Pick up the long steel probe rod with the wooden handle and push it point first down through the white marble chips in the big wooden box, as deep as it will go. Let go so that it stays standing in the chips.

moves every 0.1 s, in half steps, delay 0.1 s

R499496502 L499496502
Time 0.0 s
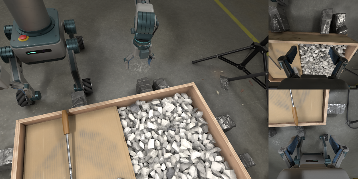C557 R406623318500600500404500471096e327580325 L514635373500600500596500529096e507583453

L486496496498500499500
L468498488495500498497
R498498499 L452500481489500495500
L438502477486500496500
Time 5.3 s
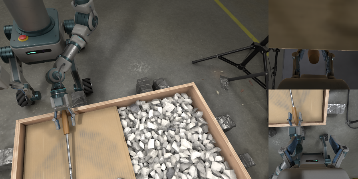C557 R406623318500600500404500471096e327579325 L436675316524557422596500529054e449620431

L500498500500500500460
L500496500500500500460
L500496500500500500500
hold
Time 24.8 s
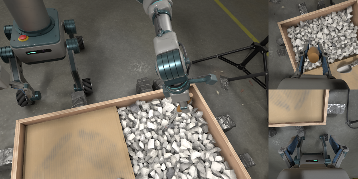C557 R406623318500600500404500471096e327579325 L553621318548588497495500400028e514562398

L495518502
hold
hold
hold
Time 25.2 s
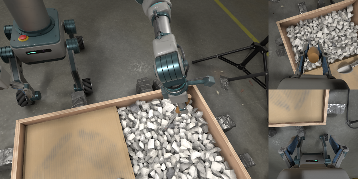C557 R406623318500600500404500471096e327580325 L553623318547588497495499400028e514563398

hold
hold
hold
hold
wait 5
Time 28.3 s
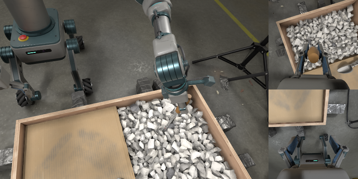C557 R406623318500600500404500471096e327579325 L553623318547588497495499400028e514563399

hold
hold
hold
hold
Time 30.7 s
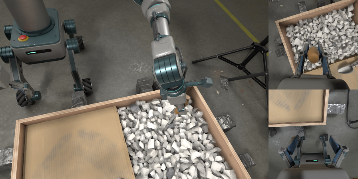C557 R406623318500600500404500471096e327579325 L552625318548588497495499400028e513564398

hold
L498514504
hold
hold
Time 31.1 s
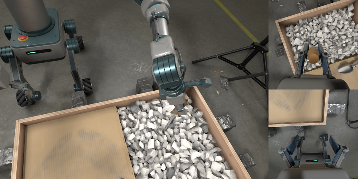C557 R406623318500600500404500471096e327580325 L552625318548588496495499400028e513564398

hold
hold
hold
hold
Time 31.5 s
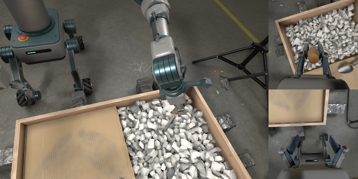C557 R406623318500600500404500471096e327580325 L552626318548588496495499400028e513564398

hold
hold
hold
hold
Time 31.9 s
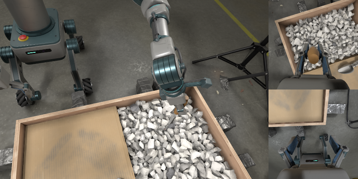C557 R406623318500600500404500471096e327580325 L552626318548588496494499400028e513564398

hold
hold
hold
hold
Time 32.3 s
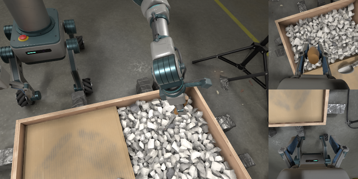C557 R406623318500600500404500471096e327579325 L552626318548588497494499400028e513564398

hold
hold
hold
hold
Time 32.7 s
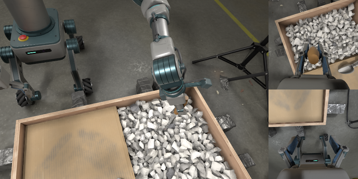C557 R406623318500600500404500471096e327579325 L552626318548588497494499400028e513564398

hold
hold
hold
hold
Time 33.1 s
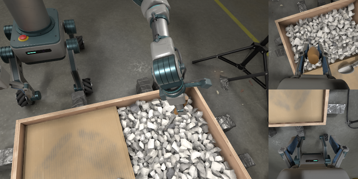C557 R406623318500600500404500471096e327579325 L552626318548588497494499400028e513564398

hold
hold
hold
hold
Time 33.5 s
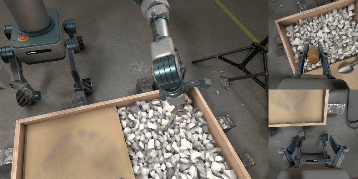C557 R406623318500600500404500471096e327579325 L552626318547588497494499400028e513564398

hold
hold
hold
hold
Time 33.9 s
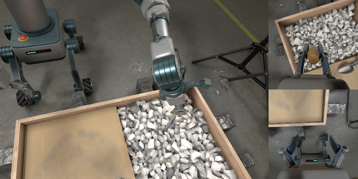C557 R406623318500600500404500471096e327579325 L552626318547588497494499400028e513564398

hold
hold
hold
hold
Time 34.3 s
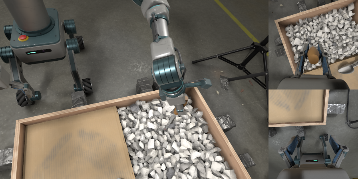C557 R406623318500600500404500471096e327579325 L552626318547588497494499400028e513564398

hold
hold
hold
hold
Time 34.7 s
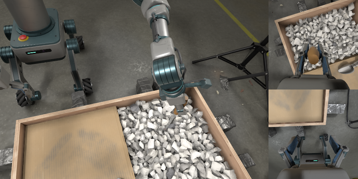C557 R406623318500600500404500471096e327579325 L552626318547588497494499400028e513564398

hold
hold
hold
hold
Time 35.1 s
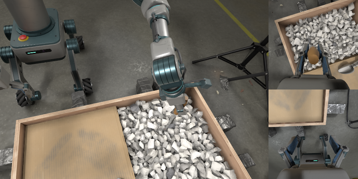C557 R406623318500600500404500471096e327579325 L552626318547588497494499400028e513564398

hold
hold
hold
hold
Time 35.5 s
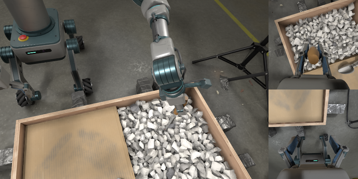C557 R406623318500600500404500471096e327579325 L552626318547588497494499400028e513564398

hold
hold
hold
hold
